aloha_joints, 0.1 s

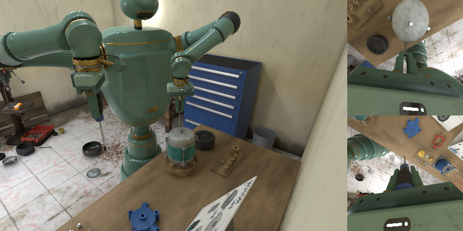R joints 119 63 -96 105 150 -127 28, 425 -332 413, 0 0 -100, 87 -49 0, 29. L joints 122 15 -119 124 123 -69 89, 317 46 270, 0 0 -100, -47 -88 0, 10. Torso joints 407. Base. Camera 971 -456 676, -72 52 -47, 58 82 1
[2.137, 0.264, -2.072, 2.164, 2.142, -1.205, 1.548, 0.09, 2.071, 1.094, -1.681, 1.837, 2.622, -2.217, 0.494, 0.26, 0.407, 0.000, 0.000, 0.000]

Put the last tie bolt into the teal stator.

[2.132, 0.261, -2.075, 2.165, 2.133, -1.200, 1.553, 0.00, 2.072, 1.094, -1.682, 1.837, 2.623, -2.218, 0.494, 0.17, 0.407, 0.000, 0.000, 0.000]
